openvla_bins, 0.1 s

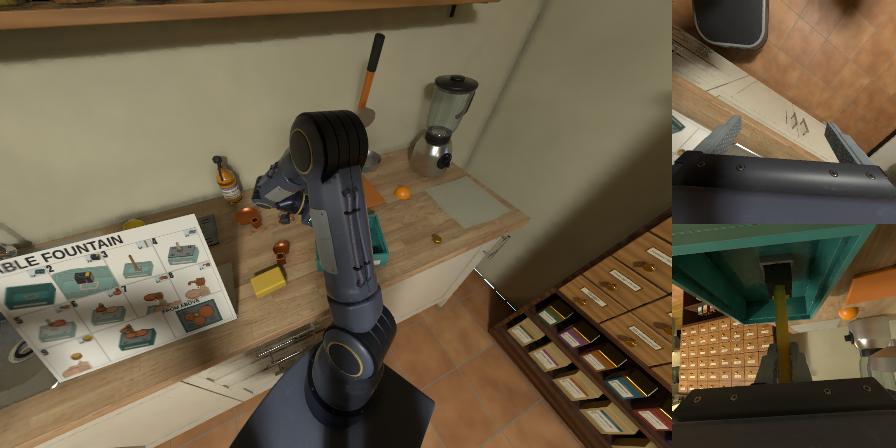R 15 -23 694, 86 26 44, -11 -74 66, 15. L -574 399 213, 0 67 74, -59 60 -54, 110. Base. Head -54 48. Camera 639, 0 -67 -74

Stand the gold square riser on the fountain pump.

128 129 129 128 129 127 1 128 128 128 128 128 128 255 128 128 128 128 128
